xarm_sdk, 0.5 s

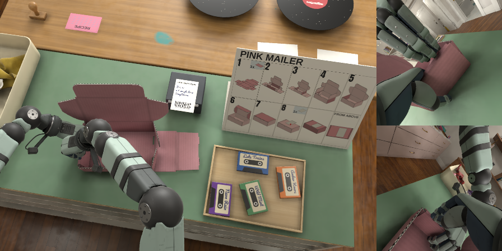R 543 64 88, 1 0 -100, 3 100 0, 0, tips 10 39 103, 18 38 104, 3 42 106, -10 39 102. L 604 69 16, -3 -21 -98, 9 97 -21, 24, tips 14 -22 104, 17 -58 105, 4 -58 105, -10 -58 102. Base. Camera 224 -263 1100, 38 0 -92, 1 -100 1
right.set_servo_cartesian([542.6, 64.1, 87.6, 180.0, 0.4, 178.3])
right.set_gripper_position(0)
right.move_thumb(10.2, 39.2, 102.6)
right.move_index(17.6, 38.4, 104.1)
right.move_middle(3.1, 42.3, 105.9)
right.move_ring(-10.2, 39.0, 102.0)
left.set_servo_cartesian([604.1, 69.5, 16.0, -168.0, -0.9, 174.6])
left.set_gripper_position(249)
left.move_thumb(14.1, -21.8, 104.4)
left.move_index(17.3, -57.8, 105.3)
left.move_middle(3.7, -58.2, 105.5)
left.move_ring(-10.1, -58.1, 102.4)
base.move(0.0, 0.0, 0.0)

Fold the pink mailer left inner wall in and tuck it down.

right.set_servo_cartesian([542.1, 63.0, 97.4, 180.1, 0.0, 178.3])
right.move_thumb(13.0, 41.7, 102.8)
right.move_index(17.3, 37.9, 103.4)
right.move_middle(3.9, 39.7, 103.9)
right.move_ring(-10.2, 42.0, 101.9)
left.set_servo_cartesian([604.4, 69.4, 13.1, -167.9, -0.9, 174.7])
left.set_gripper_position(278)
left.move_thumb(10.0, -18.2, 105.3)
left.move_index(17.2, -55.9, 105.0)
left.move_middle(3.7, -59.0, 105.4)
left.move_ring(-10.1, -57.6, 101.7)
base.move(-0.1, -0.1, 0.0)
